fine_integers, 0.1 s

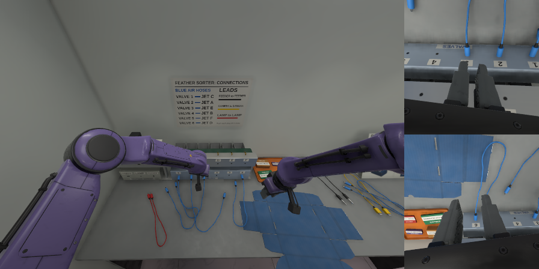R 426 -275 243, 17 3 -99, -18 98 0, 30. L 576 7 169, 37 -7 -93, 19 98 1, 14. Base. Head 0 38. Camera 136 0 786, 79 0 -62, 0 -100 0
42634,-27490,24276,-2748,29568,266,3008,57583,730,16909,2620,27429,-424,1400,0,0,0,4,6646

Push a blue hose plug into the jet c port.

42650,-27474,24271,-2747,29568,254,3008,55424,2288,16098,4778,27253,-859,1400,11,-1,-3,-8,6642
